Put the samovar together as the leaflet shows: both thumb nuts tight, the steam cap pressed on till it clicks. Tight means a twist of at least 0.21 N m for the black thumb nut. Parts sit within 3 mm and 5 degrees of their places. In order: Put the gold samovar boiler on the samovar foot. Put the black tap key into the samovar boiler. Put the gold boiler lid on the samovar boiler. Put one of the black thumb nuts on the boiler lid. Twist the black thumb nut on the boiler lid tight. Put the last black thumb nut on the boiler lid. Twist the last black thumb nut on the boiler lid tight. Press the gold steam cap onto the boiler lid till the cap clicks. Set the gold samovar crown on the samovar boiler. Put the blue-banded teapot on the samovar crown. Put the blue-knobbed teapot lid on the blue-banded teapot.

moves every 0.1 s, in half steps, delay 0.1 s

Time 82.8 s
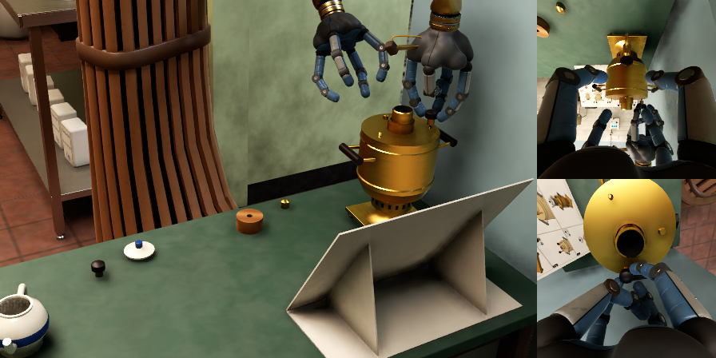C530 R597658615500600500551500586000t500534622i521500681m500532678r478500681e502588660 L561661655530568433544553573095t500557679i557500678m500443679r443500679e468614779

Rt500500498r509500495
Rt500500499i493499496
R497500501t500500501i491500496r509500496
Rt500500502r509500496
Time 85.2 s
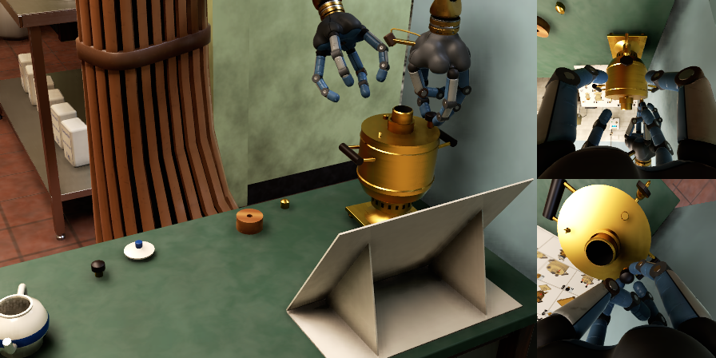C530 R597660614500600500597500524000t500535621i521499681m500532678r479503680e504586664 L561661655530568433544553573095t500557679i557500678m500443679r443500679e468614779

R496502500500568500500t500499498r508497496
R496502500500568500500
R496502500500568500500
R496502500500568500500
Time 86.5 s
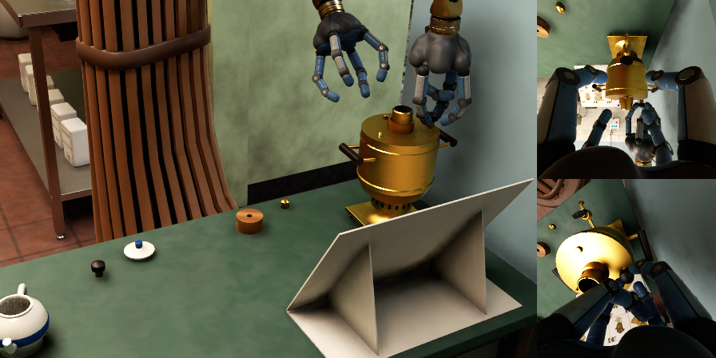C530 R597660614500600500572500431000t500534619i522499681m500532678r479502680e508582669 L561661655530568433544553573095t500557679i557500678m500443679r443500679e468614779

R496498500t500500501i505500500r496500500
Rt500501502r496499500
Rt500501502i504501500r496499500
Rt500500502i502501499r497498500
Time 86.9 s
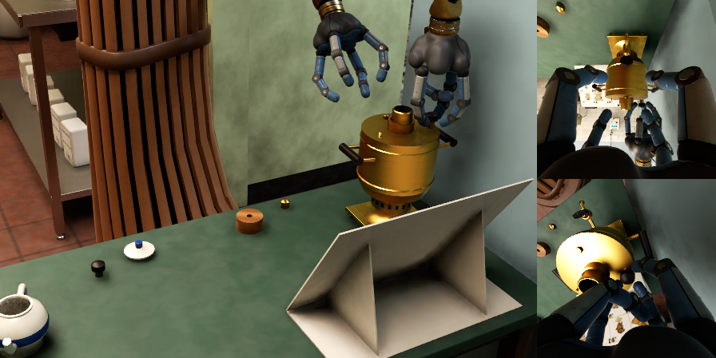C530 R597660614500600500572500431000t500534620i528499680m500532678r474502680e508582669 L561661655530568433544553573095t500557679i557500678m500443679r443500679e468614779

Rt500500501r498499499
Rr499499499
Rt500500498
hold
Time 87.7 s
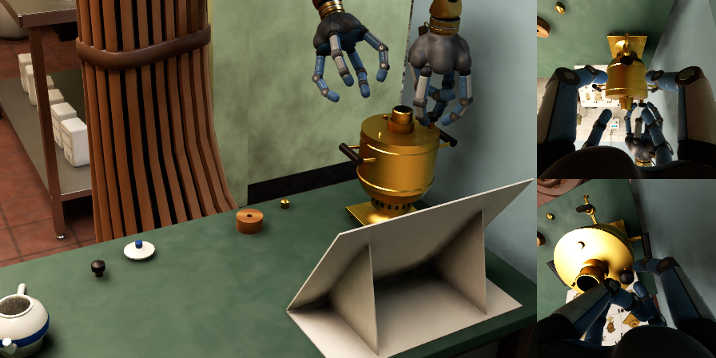C530 R597660614500600500585500448000t500534620i529500679m500532678r471500679e507583669 L561661655530568433544553573095t500557679i557500678m500443679r443500679e468614779

R496498498500404500500
R497498501500404500500e497504483
R497498501500404500500
R497498501501406498500
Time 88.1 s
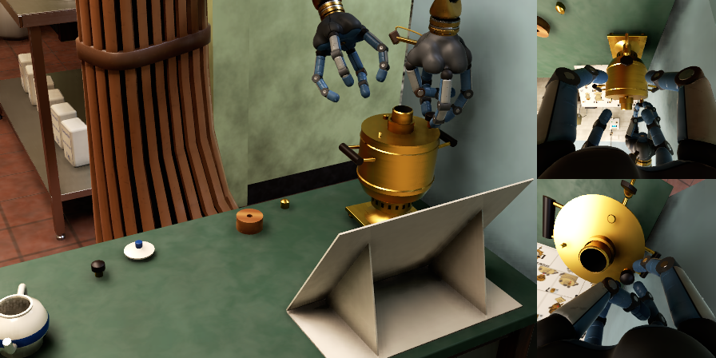C530 R597660614500600500598500518000t500534622i529500679m500532678r471500679e505586665 L561661655530568433544553573095t500557679i557500678m500443679r443500679e468614779

R496500498500406500500t500500501
R496500498500404500500
R496498498501412498500t500500499
R496498500501446498500t500500499e500502491
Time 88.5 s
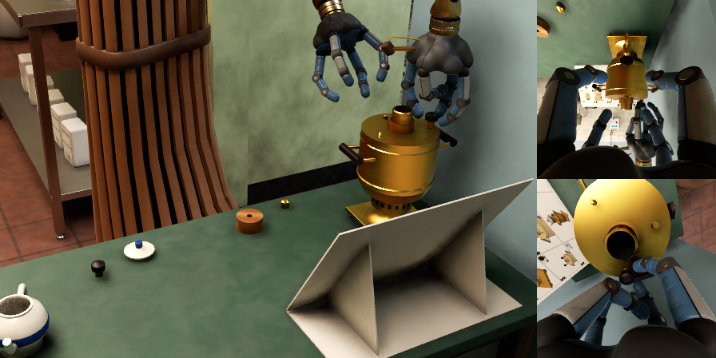C530 R597660615500600500561500579000t500534623i529500679m500532678r471500679e503588660 L561661655530568433544553573095t500557679i557500678m500443679r443500679e468614779

R497498501
R499498502500498500500
Rt500500501
Rt500500502
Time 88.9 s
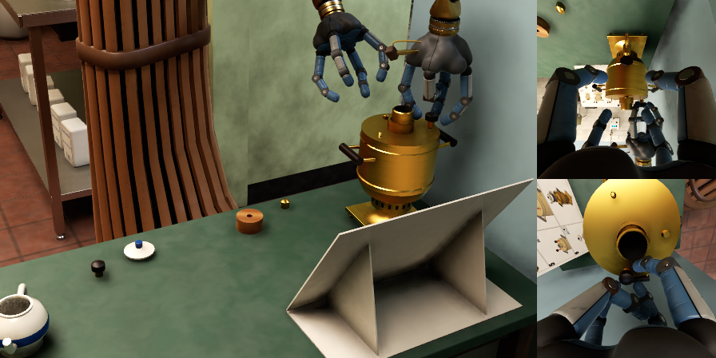C530 R597660615500600500548500588000t500534622i529500679m500532678r471500679e502588660 L561661655530568433544553573095t500557679i557500678m500443679r443500679e468614779

Rt500500501i496500500r504500500
Rt500500499
Ri496500500r504500500
Ri496500500r504500500
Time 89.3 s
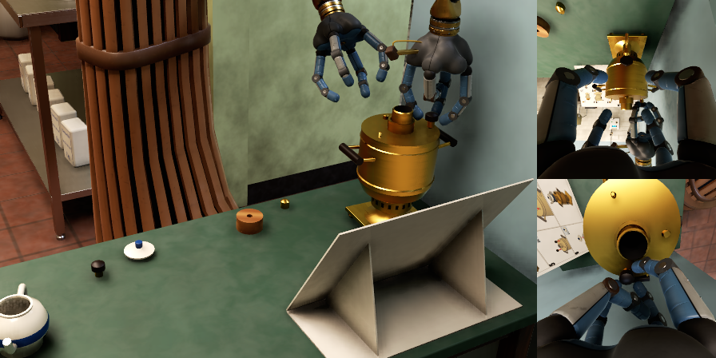C530 R597660614500600500548500588000t500534622i526500680m500532678r474500679e502588660 L561661655530568433544553573095t500557679i557500678m500443679r443500679e468614779

Ri496500500r504500500
Ri496500500r504500500
Rt500500498i496500500r504500500
R496498500i495500499r504500500
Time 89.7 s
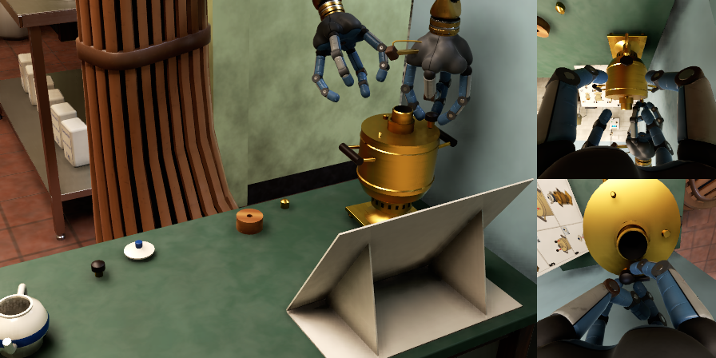C530 R597660614500600500548500588000t500534622i522500680m500532678r477500680e502588660 L561661655530568433544553573095t500557679i557500678m500443679r443500679e468614779

Ri495501499r504500500
Ri495501499
Rt500500501i494501498r505500499
Rt500500502i493501497r506499498
Ri491501495r507499497
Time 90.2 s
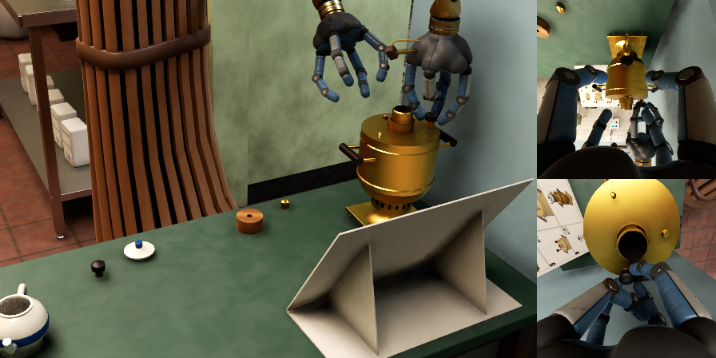C530 R597660614500600500548500588000t500534620i521500681m500532678r477500681e502588660 L561661655530568433544553573095t500557679i557500678m500443679r443500679e468614779

R497500501500506500500r509499496
R497500501500534500500
R497500501500564500500
R496498500500578500500
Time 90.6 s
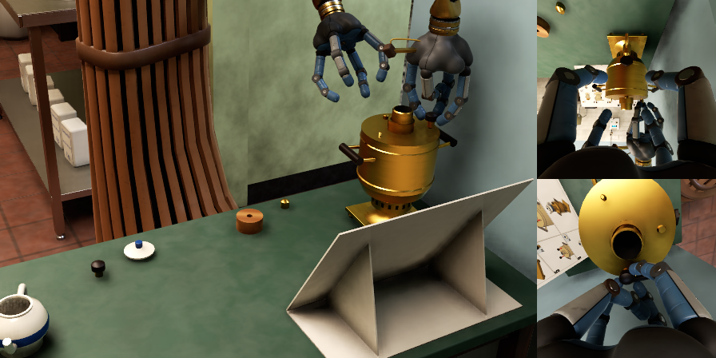C530 R597660615500600500563500578000t500534622i520500680m500532678r478500681e502588660 L561661655530568433544553573095t500557679i557500678m500443679r443500679e468614779

R496498500500580500500
R498498499500580500500e515486514
R498498499502580501500
R497498501500580500500i496500498
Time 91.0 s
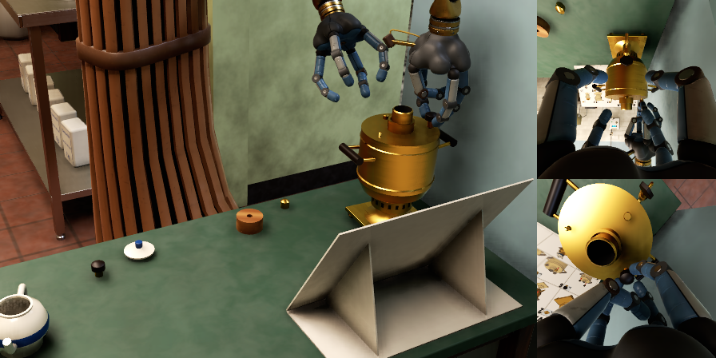C530 R597660614500600500596500527000t500534622i521500680m500532678r478501681e504587663 L561661655530568433544553573095t500557679i557500678m500443679r443500679e468614779

R496498500500580500500
R496498500500580500500i495501498r507499497
R497498501500580500500t500500498r506499497e514482513
R497498501500580500500r505499498
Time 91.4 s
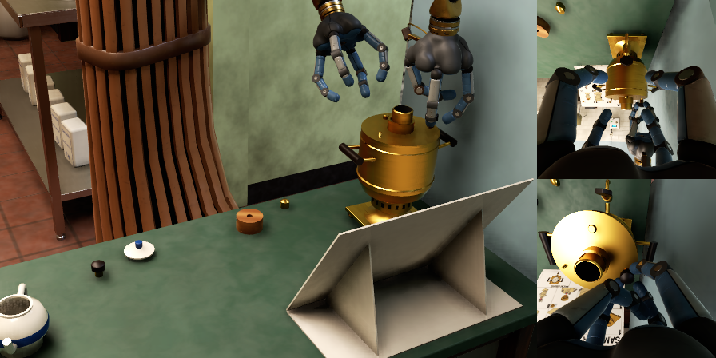C530 R597660614500600500594500466000t500534622i522499681m500532678r479501681e506585666 L561661655530568433544553573095t500557679i557500678m500443679r443500679e468614779

R497498501500574500500
R496498500500546500500
R496498498500516500500
hold
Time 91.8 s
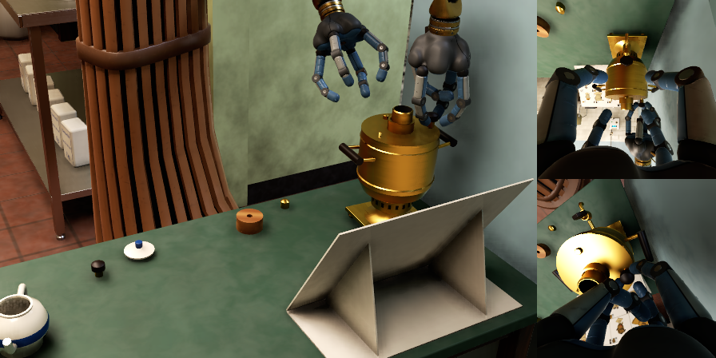C530 R597660614500600501571500429000t500534620i522499681m500532678r479502681e507582669 L561661655530568433544553573095t500557679i557500678m500443679r443500679e468613779

hold
Rt500500502i504500500r496500500
hold
Rt500499499i504500500r496500500
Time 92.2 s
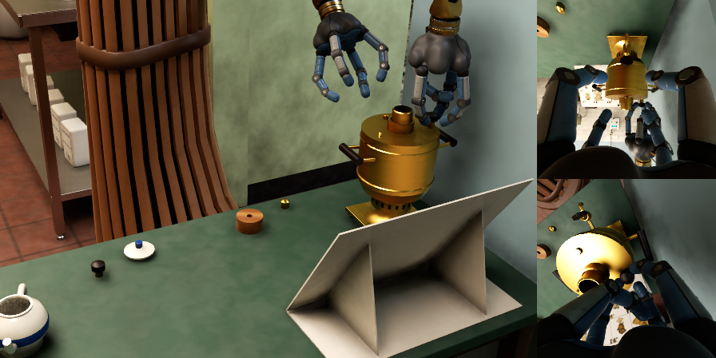C530 R597660614500600501571500430000t500534621i524499681m500532678r477501681e508582669 L561661655530568433544553573095t500557679i557500678m500443679r443500679e468613779

Ri504500500r496500500
Ri504501500r496499500
Ri504501500r496499500
Rt500501500r496499499
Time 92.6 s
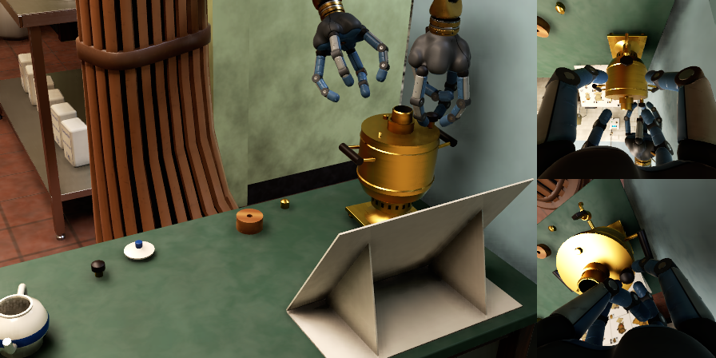C530 R597660614500600500571500430000t500533620i528499681m500532678r472501681e508582669 L561661655530568433544553573095t500557679i557500678m500443679r443500679e468613779

Rt500501501i502500499
Rt500501502r499500499
Ri500500499
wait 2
R496498500500460500500
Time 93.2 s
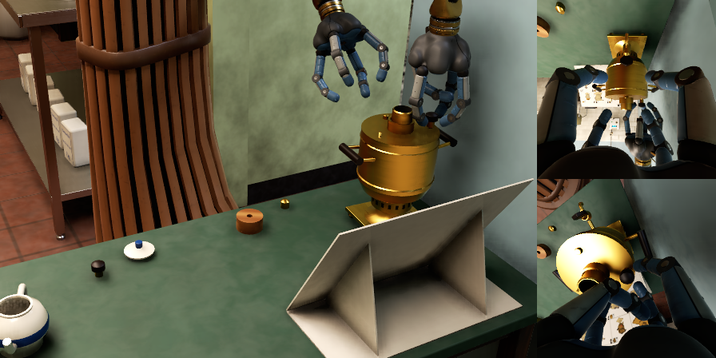C530 R597660614500600500571500430000t500535622i530500679m500532678r470500679e508582669 L561661655530568433544553573095t500557679i557500678m500443679r443500679e468613779

R496498500500418500500t500500501
R496500498500404500500e495508482
R498500499501404498500t500500499
R497498501501404498500t500500499
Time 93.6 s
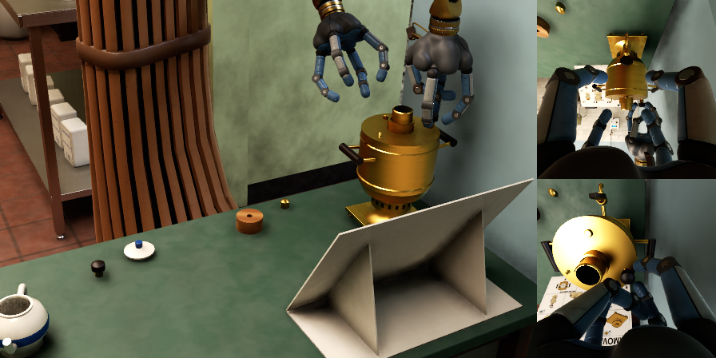C530 R597660614500600500596500471000t500535622i530500679m500532678r470500679e506584667 L561661655530568433544553573095t500557679i557500678m500443679r443500679e468614779

R497498501500404500500
R497498501500404500500
R496500498501404498500t500500501e495502482
R496500498501404498500t500500503
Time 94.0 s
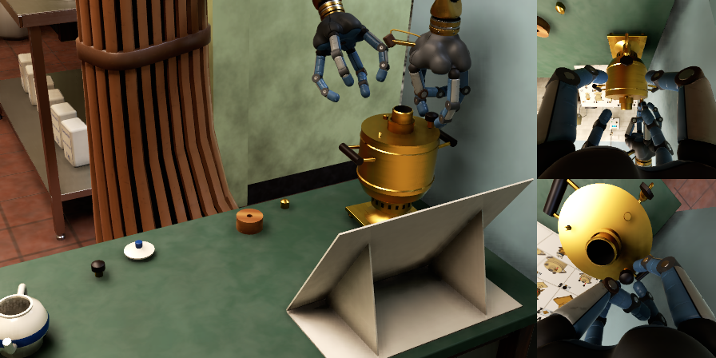C530 R597660615500600500590500544000t500535621i530500679m500532678r470500679e504587662 L561661655530568433544553573095t500557679i557500678m500443679r443500679e468614779

R496498500500410500500t500500501
R496498500500444500500t500500499
hold
hold
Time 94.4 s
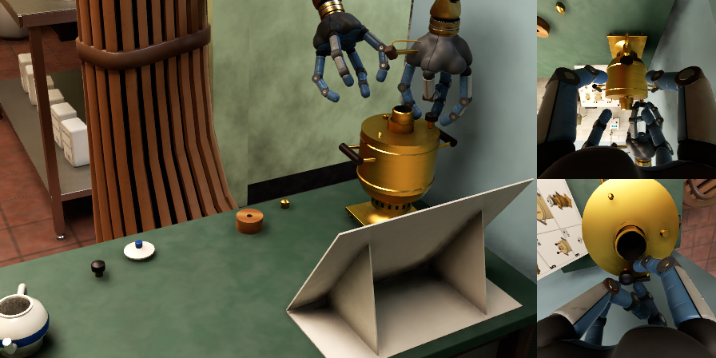C530 R596660614500600500549500587000t500535623i530500679m500532678r470500679e502588659 L561661655530568433544553573095t500557679i557500678m500443679r443500679e468613779

hold
Rt500500501i496500500r504500500
Rt500500502
Rt500500501i496500500r504500500
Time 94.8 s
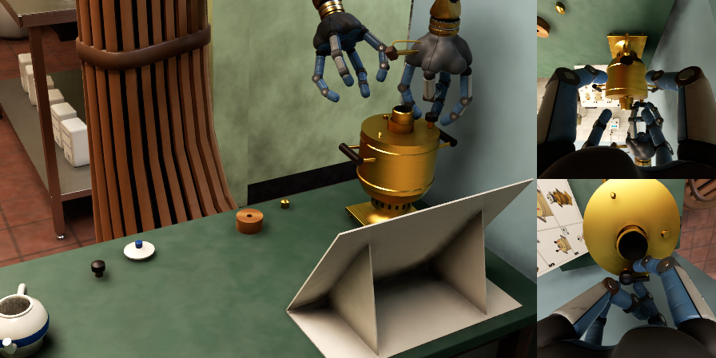C530 R597660614500600500548500588000t500535622i529500679m500532678r471500679e502588659 L561661655530568433544553573095t500557679i557500678m500443679r443500679e468613779

Rt500500499i496500500r504500500
Ri496500500r504500500
Ri496500500r504500500
Ri496500500r504499500
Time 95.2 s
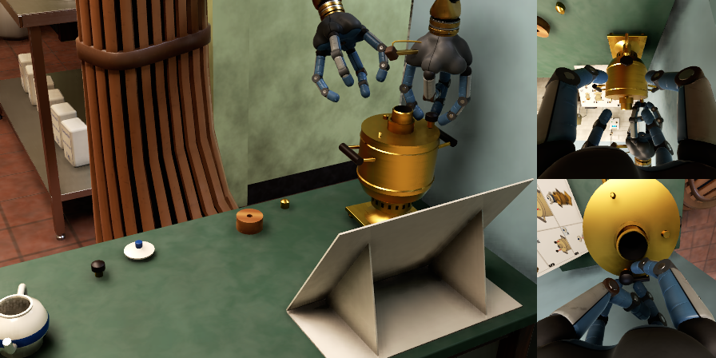C530 R597660614500600500548500588000t500535622i524500680m500532678r476500680e502588659 L561661655530568433544553573095t500557679i557500678m500443679r443500679e468613779

Rt500499499i496500500r504499500
Ri495500499r504499500
Rt500499498i495501499r504499500
Rt500500499i494501499r505499499
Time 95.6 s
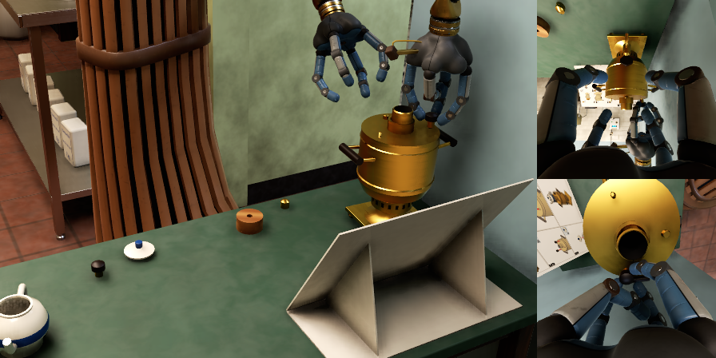C530 R597660614500600500548500588000t500534621i521500680m500532678r477500681e502588659 L561661655530568433544553573095t500557679i557500678m500443679r443500679e468613779

Ri494501498r507499497
R497500501500506500500t500501501i492501496r509499496
R497500501500534500500t500500502i491501496
R496500500500564500500
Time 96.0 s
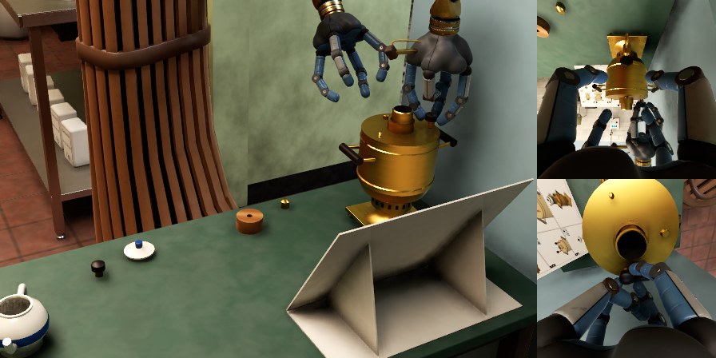C530 R597660614500600500553500585000t500534621i520500681m500532678r478500681e502588659 L561661655530568433544553573095t500557679i557500678m500443679r443500679e468613779

R496500498500578500500
R496500498500580500500e513488515
R498500499500580500500
R498498499500580500500
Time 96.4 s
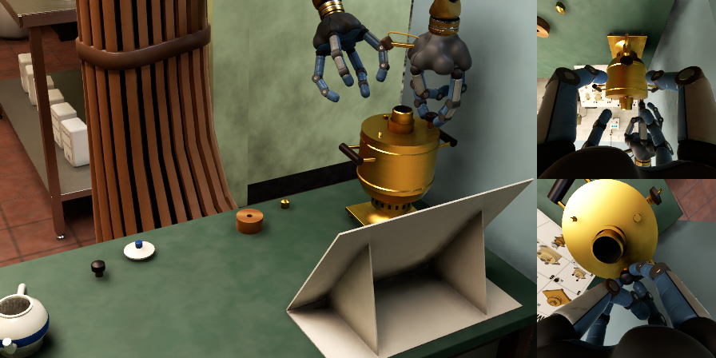C530 R597660614500600501591500542000t500534622i520500681m500532678r478500681e504587662 L561661655530568433544553573095t500557679i557500678m500443679r443500679e468613779

R498498499500580500500
R496500498500580500500
R496500498499580502500
R496500498499580502500e515484514
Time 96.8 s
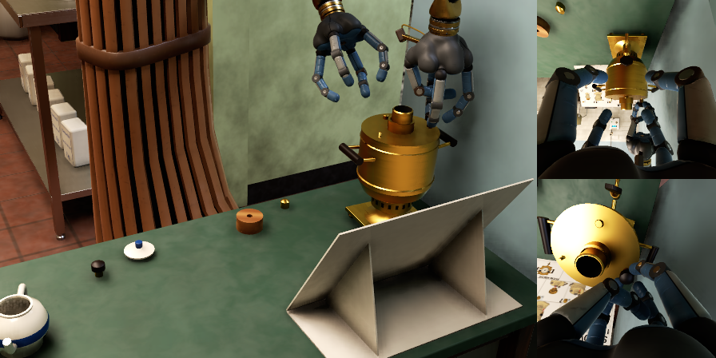C530 R597660614500600501598500481000t500534622i521500681m500532678r478500681e505585665 L561661655530568433544553573095t500557679i557500678m500443679r443500679e468614779

R496500498500580500500
R496498498500576500500
R496500498498546499500
R496500498498516499500
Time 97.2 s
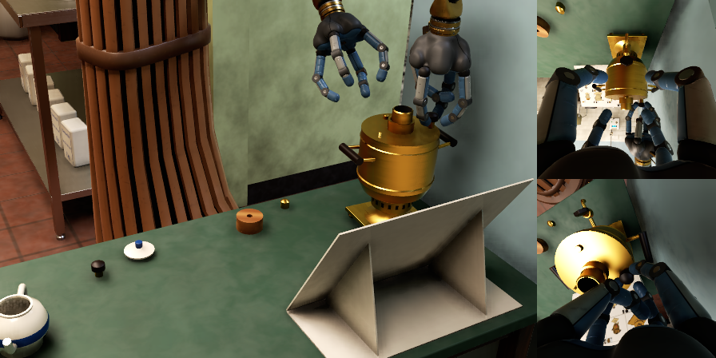C530 R597660614500600501573500431000t500534622i521499681m500532678r478500681e508583669 L561661655530568433544553573095t500557679i557500678m500443679r443500679e468614779

hold
hold
Rt500500498i504500500r496500500
Rt500500499
Ri504500500r496500500
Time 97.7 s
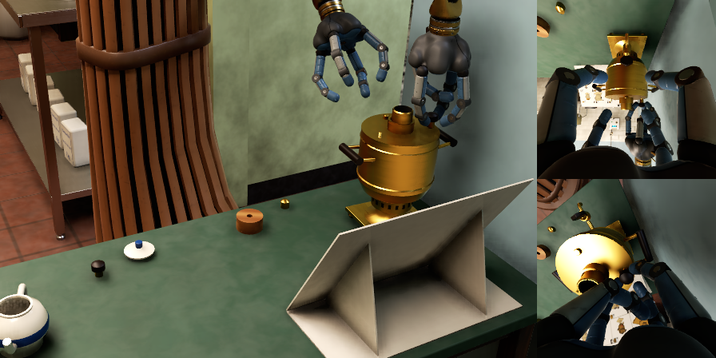C530 R597660614501600500570500429000t500534621i522499681m500532678r478500681e508583669 L561661655530568433544553573095t500557679i557500678m500443679r443500679e468614779

Rt500500501i504500500r495500500
Rr498500500
Rt500500498r498500500
Ri503501499r498500499
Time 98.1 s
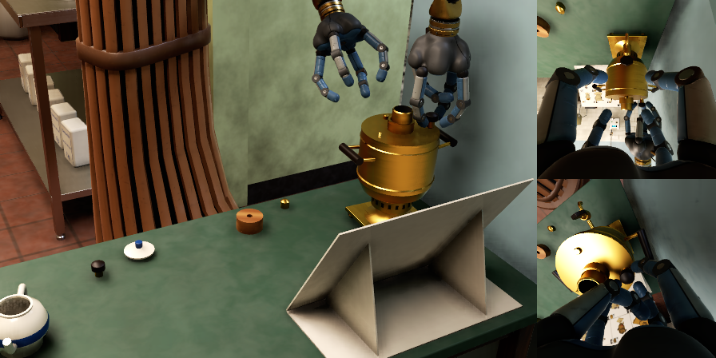C530 R597660614500600500571500429000t500534622i527499681m500532678r473500681e508583669 L561661655530568433544553573095t500557679i557500678m500443679r443500679e468614779

Ri504501499r497500499
hold
Rt500500501i501500499r499500499
Rt500500502
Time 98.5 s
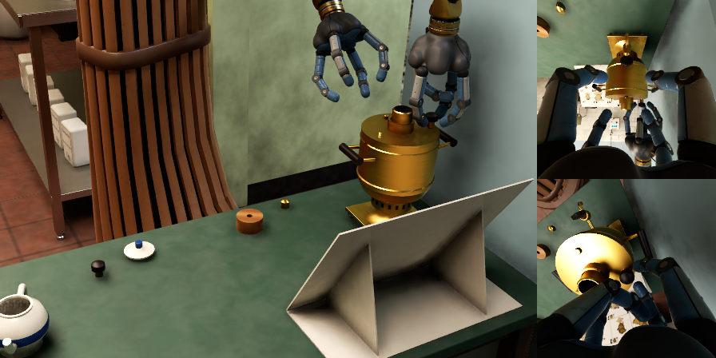C530 R597660614500600500571500429000t500534619i530500680m500532678r470500680e508583669 L561661655530568433544553573095t500557679i557500678m500443679r443500679e468614779

Rt500500502
R496498500500492500500
R496496500500458500500
R496496500500422500500
R496498500500408500500e496504480
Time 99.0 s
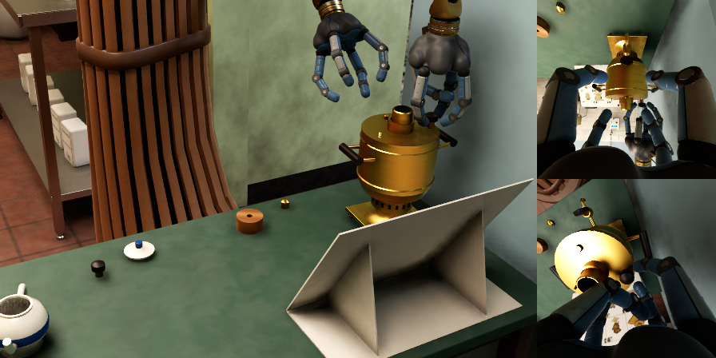C530 R597660614500600500580500440000t500534621i530500679m500532678r471500679e507583668 L561661655530568433544553573095t500557679i557500678m500443679r443500679e468614779

R498500499500404500500t500500502
R497500501500404500500t500500501
R496500500500404500500t500500499
R497498501501404498500t500500499
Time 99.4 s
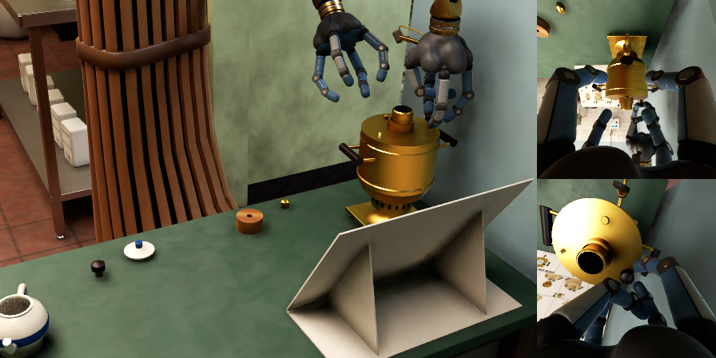C530 R597660614500600500600500508000t500534623i530500679m500532678r471500679e505585665 L561661655530568433544553573095t500557679i557500678m500443679r443500679e468613779

R497496501501404498500e497504483
R496498500500404500500
R496498498500412500500t500500501
R496498498500446500500t500500502
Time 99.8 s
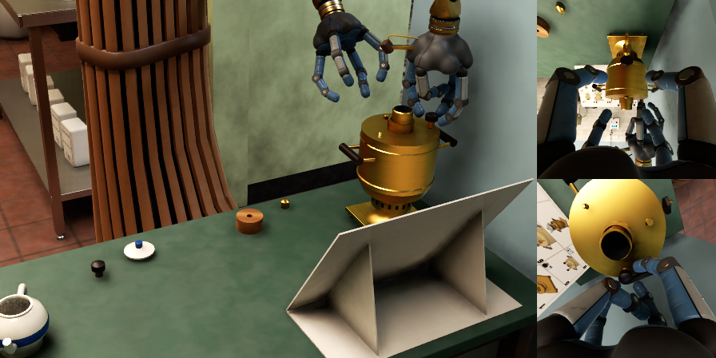C530 R597660615500600500568500573000t500534622i530500679m500532678r471500679e503587661 L561661655530568433544553573095t500557679i557500678m500443679r443500679e468613779

R498498499500482500500t500500501
Rt500500499
hold
Ri496500500r504500500
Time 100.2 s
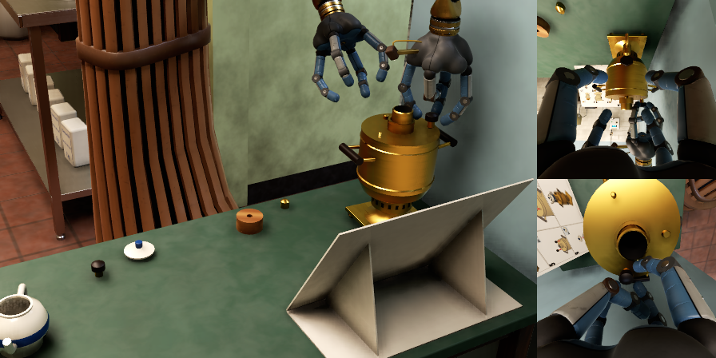C530 R597660614500600500548501588000t500534623i530500679m500532678r471500679e502588659 L561661655530568433544553573095t500557679i557500678m500443679r443500679e468613779

hold
Rt500500501i496500500r504500500
Rt500500502i496500500r504500500
Rt500500501i496500500r504500500
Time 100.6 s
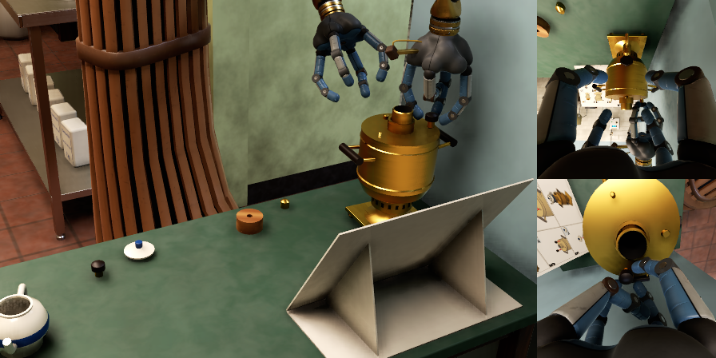C530 R597660615500600500548500588000t500534622i526500679m500532678r474500679e502588659 L561661655530568433544553573095t500557679i557500678m500443679r443500679e468613779

Rt500500499i496500500r504500500
Rt500500498i496500500r504500500
Ri496500500r504500500
Rt500500498i496500500r504500500
